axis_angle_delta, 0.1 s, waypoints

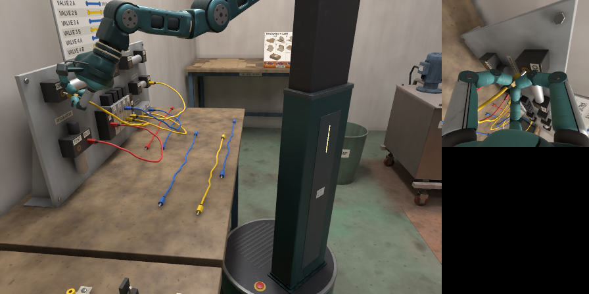R 136 688 1093, 68 40 -61, 73 -33 60, 10, tips 0 -15 136, 8 5 132, -14 8 136. Base. Camera -690 864 1290, 71 -56 -42, -62 -78 -2

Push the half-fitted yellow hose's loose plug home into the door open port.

position: 0.0 0.1 0.0; rotation: -0.28 -0.93 0.24 0.2; gripper: 0.0; thumb: 0.0 0.6 -0.5; index: 0.1 -0.3 0.0; middle: 0.5 -0.7 -0.4
base: 0.0 0.0 0.0
